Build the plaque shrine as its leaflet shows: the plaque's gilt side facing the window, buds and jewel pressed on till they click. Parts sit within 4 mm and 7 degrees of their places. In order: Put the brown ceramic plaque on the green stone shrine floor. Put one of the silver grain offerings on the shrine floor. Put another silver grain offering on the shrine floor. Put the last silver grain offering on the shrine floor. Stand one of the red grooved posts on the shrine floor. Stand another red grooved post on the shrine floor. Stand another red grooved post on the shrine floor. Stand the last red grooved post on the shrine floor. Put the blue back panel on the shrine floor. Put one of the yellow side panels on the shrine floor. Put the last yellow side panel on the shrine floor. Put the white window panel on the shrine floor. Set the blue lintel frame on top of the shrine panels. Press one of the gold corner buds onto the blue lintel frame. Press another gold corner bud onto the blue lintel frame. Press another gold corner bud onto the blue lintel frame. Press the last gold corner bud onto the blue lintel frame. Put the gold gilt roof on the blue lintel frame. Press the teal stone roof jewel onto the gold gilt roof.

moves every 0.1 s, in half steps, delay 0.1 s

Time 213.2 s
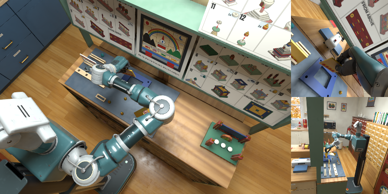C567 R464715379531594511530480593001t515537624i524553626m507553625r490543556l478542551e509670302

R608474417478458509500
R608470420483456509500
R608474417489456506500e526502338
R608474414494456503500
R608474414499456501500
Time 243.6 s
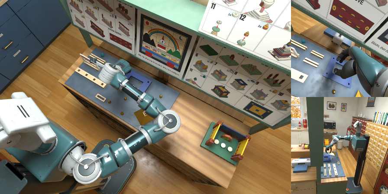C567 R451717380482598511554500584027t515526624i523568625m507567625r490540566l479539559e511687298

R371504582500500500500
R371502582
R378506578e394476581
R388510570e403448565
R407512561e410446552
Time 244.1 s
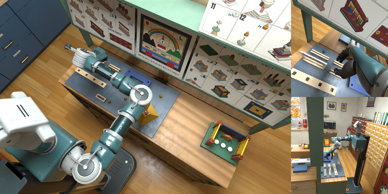C567 R418719401482598511554501584027t515526624i523568625m507567625r490540566l479539559e483685325

R425514551e421476538
R443516537e439498525
R458518527
R472516518
R482518510
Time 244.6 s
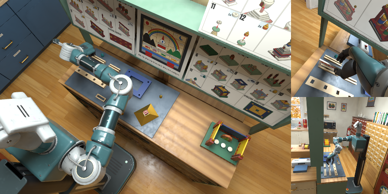C567 R402723412483598511554500584027t515526624i523568625m507567625r490540566l479539559e464679334

R490518505
R496516502
R499510499
R500506497
hold
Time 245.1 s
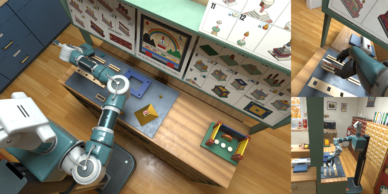C567 R400727413482598511554500584027t515526624i523568625m507567625r490540566l479539559e461681335

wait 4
R503500497
hold
hold
hold
R501512499
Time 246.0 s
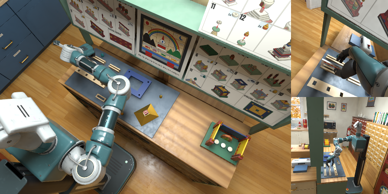C567 R400727413482598511554500584027t515526624i523568625m507567625r490540566l479539559e461682335

R503524497
R503528497
R500522497
R500516497
R499510499
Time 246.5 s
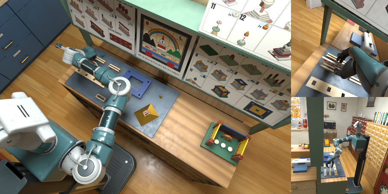C567 R401733413482598511554500584027t515526624i523568625m507567625r490540566l479539559e462685335

hold
R499502499
R500500497
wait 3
Rt500505500i500497500m500495500
hold
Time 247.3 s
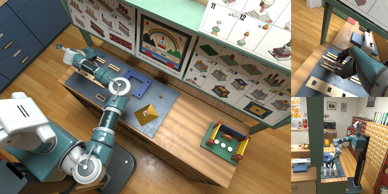C567 R401734413482598511554500584027t515526624i523568625m507567625r490540566l479539559e462686335

Ri500497500m500495500
Rt500504500i500496500m499494500
Rt500504500m500495500
Rt499504500i500496500m500494500
Rt499504500i500496500m500494500
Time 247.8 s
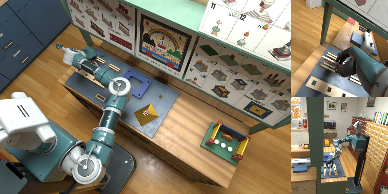C567 R401734413482598511554500584013t516532624i523563625m506559626r490540566l479539559e462686335

Rt500504500i500496500m500494500
Rt500504500i500496500m500494500
Rt500501500i500496500m500499499
Rt500500499i500496500
Ri500496500
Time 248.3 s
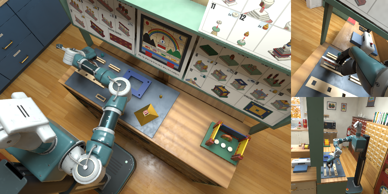C567 R401734413482598511554500584004t515536625i523557625m507553626r490540566l479539559e462686335

Ri500496501
Ri500498500
Rt501506499i500499499m500498499r500500499
Rt501510497i499498497m499496498r500500497l500500498
Rt501511497i499498498m499495498
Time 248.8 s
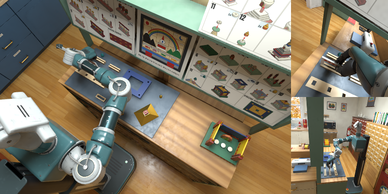C567 R401734413482598511554500584003t515535624i524553626m507554625r490540566l479539559e462686335

Ri499496498r500500497l501500497
Rt501508498r500500497
Rr500500497l501501497
Rr500500497
hold
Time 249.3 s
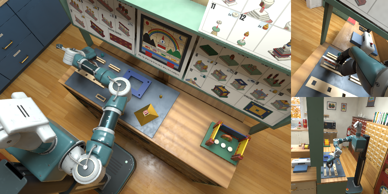C567 R401734413482598511554500584001t515538624i524554625m506553625r490540561l479540555e462686335

R500492497m500495497r500501497l500500498
R500480497
R501468496
R505464494i499497499r499501498l500501498e510476498
R516468485
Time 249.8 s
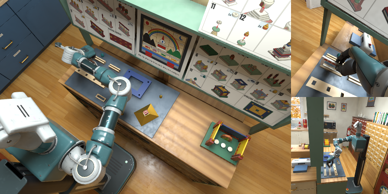C567 R401730413482598511554500584001t515537624i524554625m506553625r491541558l479540553e462684335

R530474474
R547478462
R562478451t500508497r500502499l500501499
R579478439e589492457
R594476426500498500500e603486443
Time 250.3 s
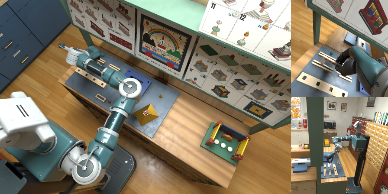C567 R412723405482598512554500584001t515538624i523554625m506553625r490542556l478541551e473681331

R605476417e608490429
R609478413e606494416
R610478411499498499500e603490405
R610478411e595490392
R610478414e590494384
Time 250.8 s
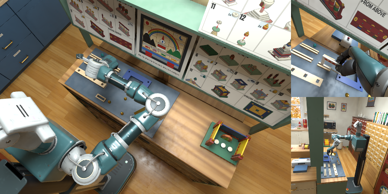C567 R440718383483598512553499585001t515538624i523554625m506553624r490543555l478542551e501678312

R609476416501500499500e577488374
R609480413
R609474416501498499500
R608480414
R609478416
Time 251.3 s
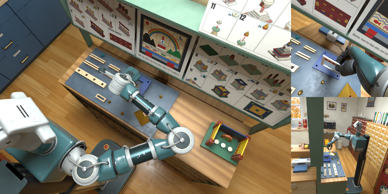C567 R470712362483598513552498585001t515538624i523554625m506553624r490543555l478542551e521676278

R608476414499498499500
R608476414
R609476416501498499500e487490350
R610476414e471490361
R610476414e463494375
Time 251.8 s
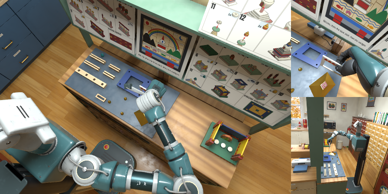C567 R499706340483598513551497586001t515538624i523554625m506553624r490543555l478542551e523675239

R608476414e460498391
R609476416501500499500e459496407
R609476416t499508498i500497500m500494498
R608478414500498497500
R608478414
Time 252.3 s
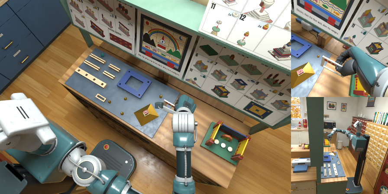C567 R528700318483598514551497586001t515537624i524554625m507553625r490543555l478542551e514674212

R609476413
R609476413
R608476414501500499500
R606480416
R601484422
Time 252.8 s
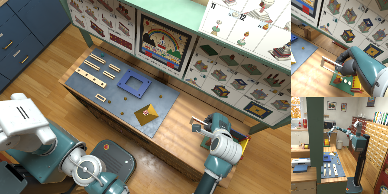C567 R557694295484598514550496586001t515537624i524554626m507552625r490543555l478542551e509673204

R591488429t500509497i499498499m499495497
R576494439500498497500
R561500450
R544504462
R532508472
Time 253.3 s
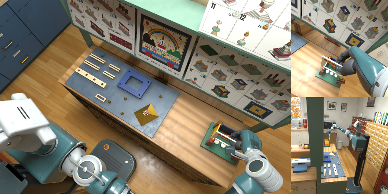C567 R579693279484598514549495587001t515537624i523554626m507552625r490543555l478542551e511673208

R521510481
R512514490
R505516494
R500514497
R497510497
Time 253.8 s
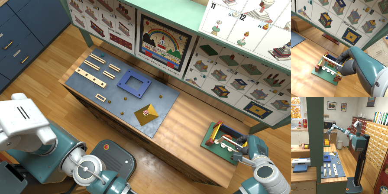C567 R584697276484598514549495587001t515537624i523554626m506553625r490543555l478542551e513673210

hold
hold
hold
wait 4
R493498502
hold
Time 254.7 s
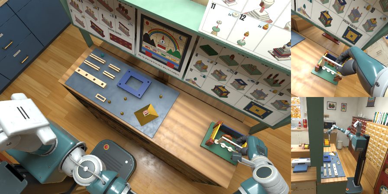C567 R584698276484598514549495587001t515537624i523554626m506553625r490543555l478542551e512674209

hold
hold
R494500500507496504500
R493502502512492508500
R494508503510492507500
